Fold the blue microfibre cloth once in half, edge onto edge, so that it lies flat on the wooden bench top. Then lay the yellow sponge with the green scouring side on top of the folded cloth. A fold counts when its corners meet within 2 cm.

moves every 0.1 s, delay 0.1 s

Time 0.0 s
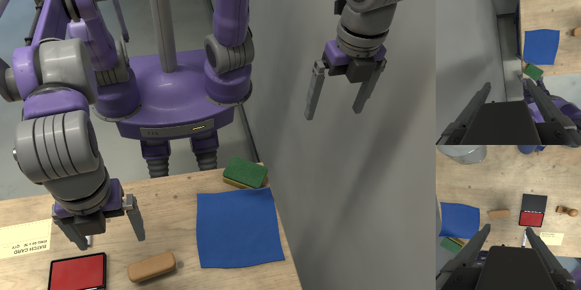C552 R459639311500600500401500484080e434588411 L554620362500600500401500484080e514578454

hold
R506502507500497500500
R516506517500493500500
R525509527500489500500
R530511533500486500500
R532512535500485500500
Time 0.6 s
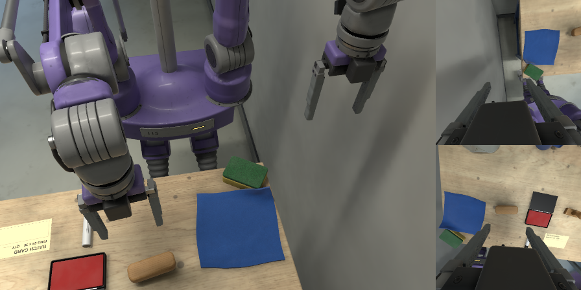C552 R467642319500600500404500472080e434585416 L554620362500600500401500484080e514578454

R533513536500485500500
R533513536500486500500
R533512536501485500500
R533512536501485500500
R533513535501485500500
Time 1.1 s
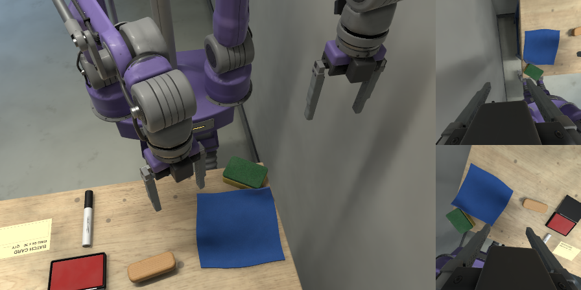C552 R485649339499600500416499446080e433581428 L554620362500600500401500484080e514578454

R533513536501485499500
R533512536500485499500
R533512536500485500500
R533512535501486500500
R532515533501485500500
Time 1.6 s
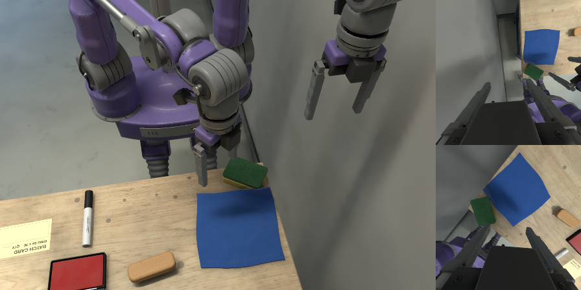C552 R504656358499600499434499425080e433579433 L554620362500600500401500484080e514578454

R529519531500484499500
R522524524500485499500
R513528514501487500500
R506523506501492500500
R502511502
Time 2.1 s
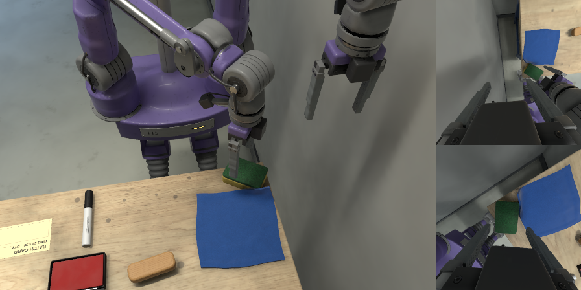C552 R516668370500600500456500410080e436580432 L554620362500600500401500484080e514578454

hold
hold
R500501500500500500497
R500512500
R500524500
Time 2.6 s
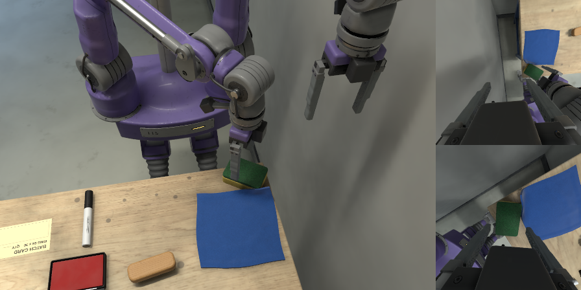C552 R516671371500600500457500410077e437580432 L554620362500600500401500484080e514578454

R500529500
R500527500
R500517500
hold
hold
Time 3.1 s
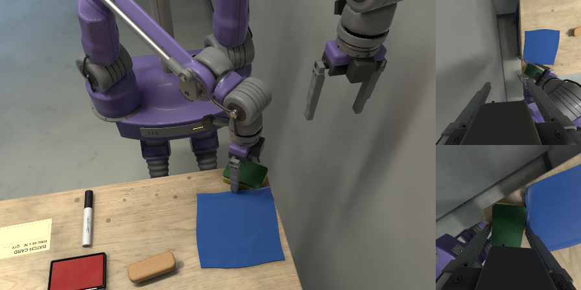C552 R516683371500600500457500410077e440581429 L554620362500600500401500484080e514578454

R500499500500500500476
R500500500
hold
hold
hold
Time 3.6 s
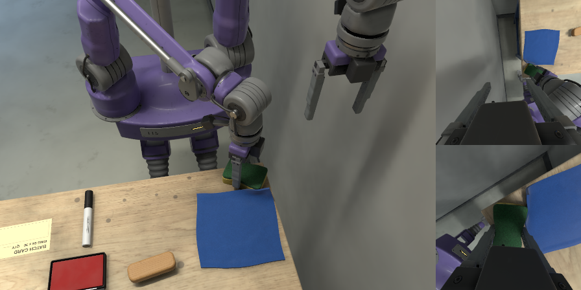C552 R516683371500600500457500410055e441581429 L554620362500600500401500484080e514578454

hold
R499498500
R498489501
R496478501
R494473501
R493475500
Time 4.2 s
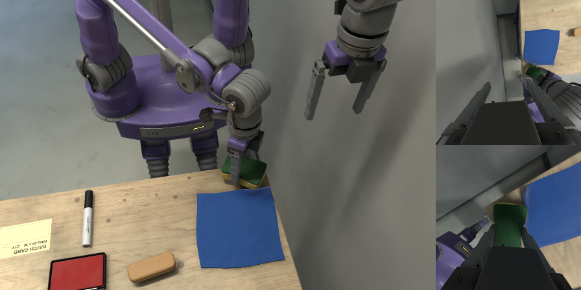C552 R515676371500600500457500410054e438581431 L554620362500600500401500484080e514578454

R496485500
R499495500
hold
hold
R487500494500507500500
R474499487500513500500
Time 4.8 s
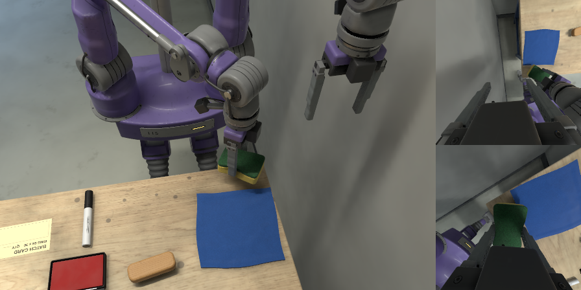C552 R513671371500600500457500410054e435580433 L554620362500600500401500484080e514578454

R467499484500516500500
R465499484500518500500 L498501499500500500460
R464499484500518500500 L487510495500500500460
R464499483500518500500 L474519490500501500460
R464499483500518500500 L465525485500501500460
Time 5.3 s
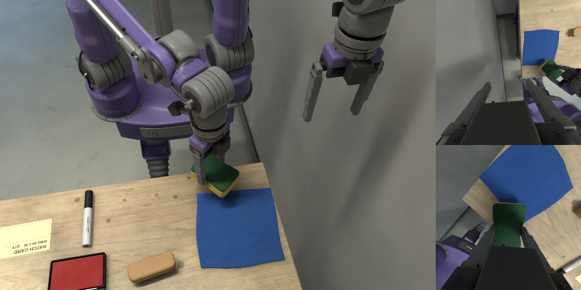C552 R496670364500600500433500426054e429578437 L552622361500600500401500484073e513578454

R464499483500518501500 L460529482500501500469
R464499484500517501500 L459530482500502500500
R464498484499517500500 L459530483
R464498483499518500500 L458530482500501501500
R464499483500518501500 L458531482500502501500
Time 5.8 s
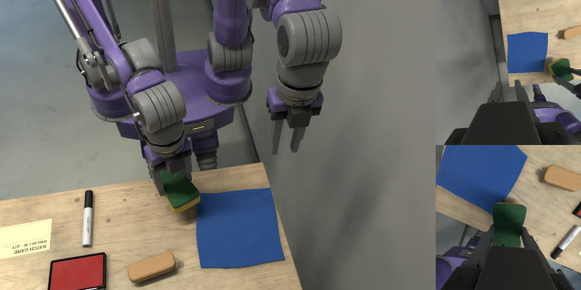C552 R476669355501600500412501453054e426577441 L531637353501600500401501487028e513577455

R465499483500518501500 L458531482
R465499484500518500500 L458530482500501500500
R466499485500516500500 L458530483500501500500
R470499486500514501500 L459531483500502501500
R483500491500509501500 L462534484
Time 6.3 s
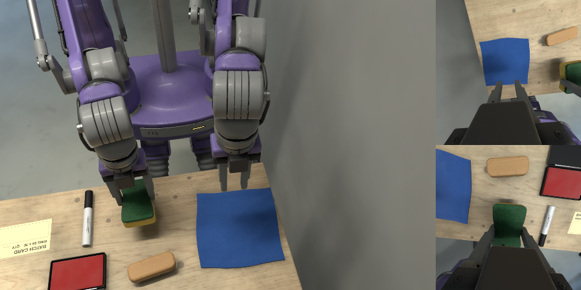C552 R457669346501600500401501484054e426577441 L507654343501600500401501489028e513579446

R495500497 L468538486499502501500
L479539491
L490536496500501500500
L497522499
hold
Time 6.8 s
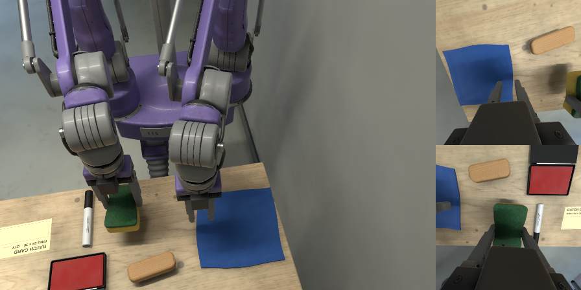C552 R452669344500600500400500492054e426578440 L493674338500600500400500492028e510582435

R500500500 L500500500
hold
L500501500
L499509500
L499517500500499500500
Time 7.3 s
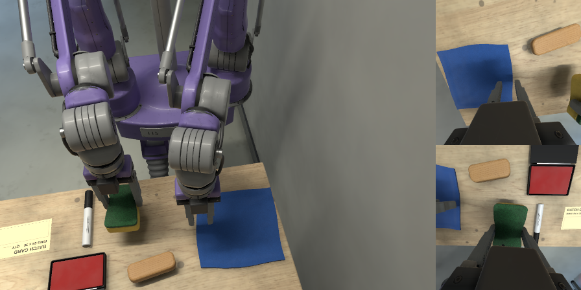C552 R452669344500600500400500492054e426578440 L493676338500600500400500492028e510583435

L499517500
L500513500
L500510500
L500508500500500500488
L502505500
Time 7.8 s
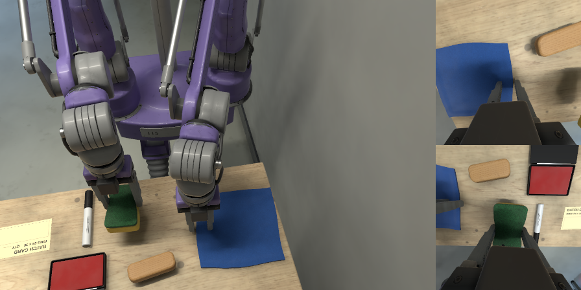C552 R452669344500600500400500492054e426578440 L492684338500600500400500491028e510584432

L505502501500500500490
L507502501500500500490
L506502500500500500491
L504502500500500500491
L502502500500500500492
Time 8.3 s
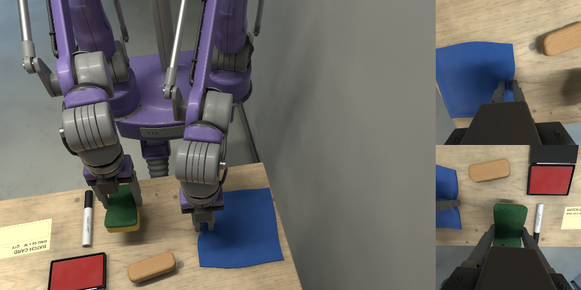C552 R452669344500600500400500492054e426578440 L494685338500600500400500492016e510584432

hold
hold
hold
hold
L507489501500500505500
L514478501499500510500
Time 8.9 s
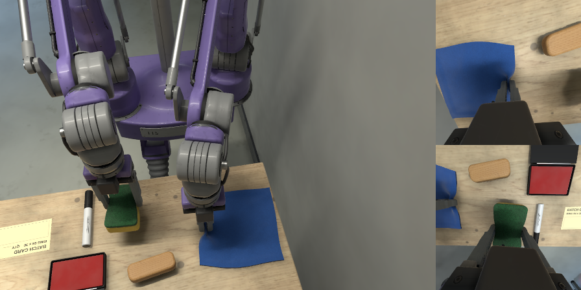C552 R452669344500600500400500492054e426578440 L495684338500600500400500492006e510584432

L522475502498500513500
L527478503498500515500
L529483503499500515500
L527487503499500513500
L517493502499500508495
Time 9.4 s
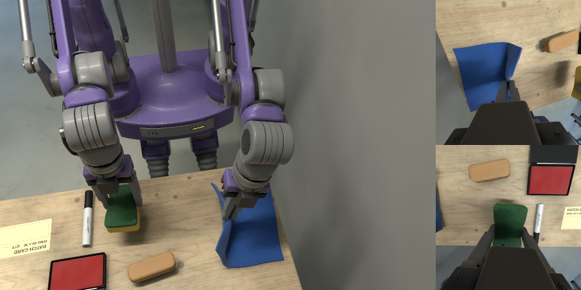C552 R452669344500600500400500492054e426578440 L508673339474597498404474492006e515581438

L505497501
hold
L499500500500500500500
hold
hold
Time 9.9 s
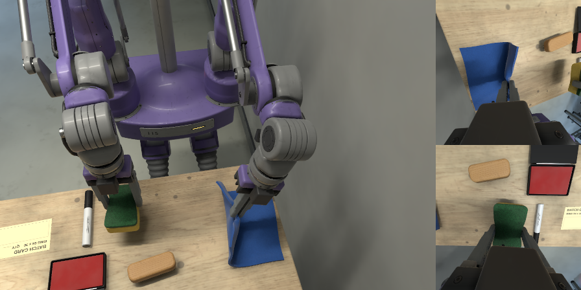C552 R452669344500600500400500492054e426578440 L511672339470595497405470492004e516581439

hold
hold
hold
hold
hold
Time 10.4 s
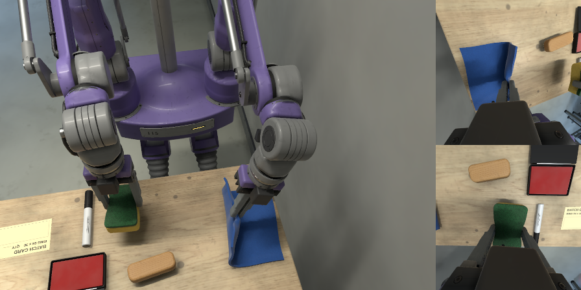C552 R452669344500600500400500492054e426578440 L511672339470595497405470492004e516581439

L513502501499500507500
L526505502499500514500
L531509503499500516500
L529513503499500514500
L525516502499500511500
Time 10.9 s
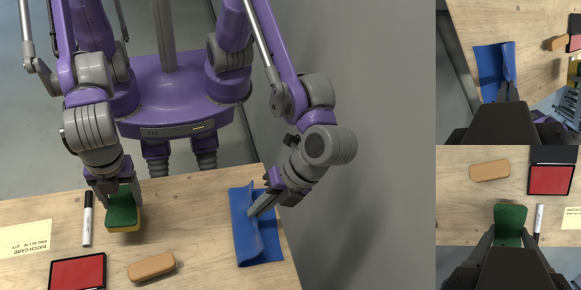C552 R452669344500600500400500492054e426578440 L521675340453588496412453493004e519583435

L520517502499500508524
L512512502
L504504501500500501500
hold
hold
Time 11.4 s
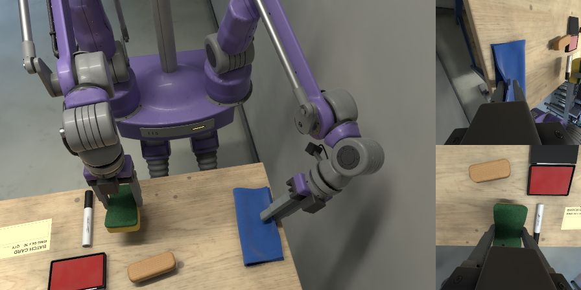C552 R452669344500600500400500492054e426578440 L529680341444583495417444493027e525586429

hold
R500500500 L501499500500500499500
L508490501501500494500
L516480502501500488500
L522474502501500485500
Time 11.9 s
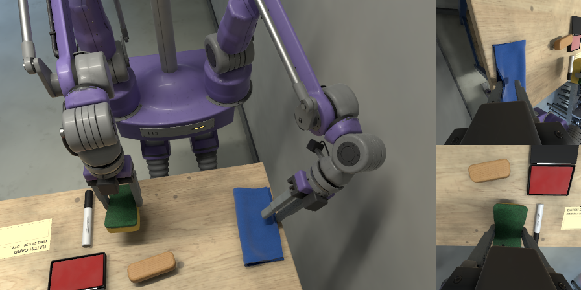C552 R452669344500600500400500492054e426578440 L531677341450586496414449493028e524585430

L526472503502500484500
L529471503502500483500
L531470503502500483500
L531469503502500483500
L531469503501500483500
